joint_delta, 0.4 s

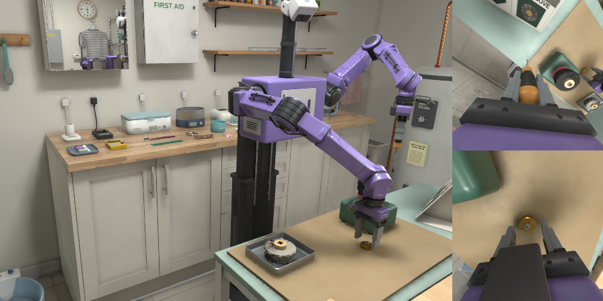R joints 94 10 48 70 -51 -63 -21, 555 -82 47, -1 0 -100, 100 -3 -1, 55. L joints 164 42 18 121 -28 -78 -93, 422 266 322, 0 0 -100, 48 -88 0, 30. Torso joints 808. Base. Camera 1137 -1088 657, -77 56 -29, 58 81 2

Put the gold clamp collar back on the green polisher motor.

R476489494476494515490496 L500500500500500500500491 B500500500
